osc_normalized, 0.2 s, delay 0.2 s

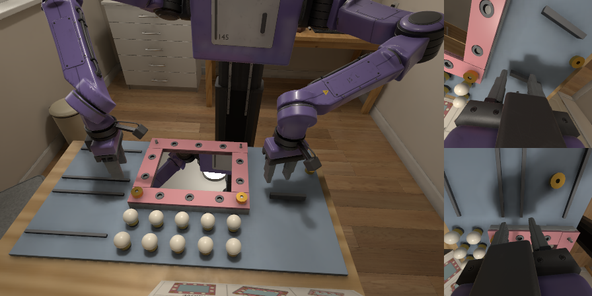R 530 -297 905, 0 0 -100, -96 -27 0, 44. L 499 133 904, 1 0 -100, -34 94 -1, 44. Base. Camera 920 18 1398, -71 -6 -70, -11 99 3

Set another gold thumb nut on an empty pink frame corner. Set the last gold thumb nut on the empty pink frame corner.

[-0.134, -0.160, -0.042, 0.002, 0.001, 0.269, 0.07, -0.162, 0.223, -0.040, -0.004, 0.000, 0.350, 0.06, 0.000, 0.000, 0.000]
